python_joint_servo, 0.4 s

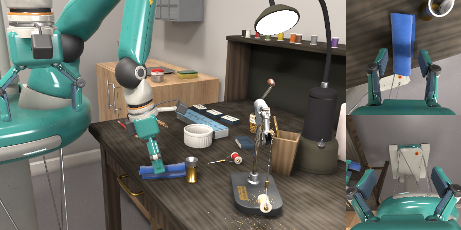R joints -35 48 77 -18 68 43, 492 64 233, 0 0 -100, 0 -100 0, 96. L joints 16 33 133 -94 30 142, 384 327 35, 9 23 -97, 93 -37 0, 56. Torso joints 530. Camera 1029 -5 401, -82 48 -32, 50 87 1
right.servo_j([-0.612, 0.831, 1.339, -0.306, 1.195, 0.757])
right.gripper.move(0.096)
left.servo_j([0.272, 0.582, 2.328, -1.645, 0.532, 2.481])
left.gripper.move(0.056)
torso.move(0.530)

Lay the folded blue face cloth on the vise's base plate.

right.servo_j([-0.612, 0.833, 1.336, -0.306, 1.197, 0.757])
left.servo_j([0.304, 0.642, 2.306, -1.749, 0.534, 2.564])
left.gripper.move(0.043)
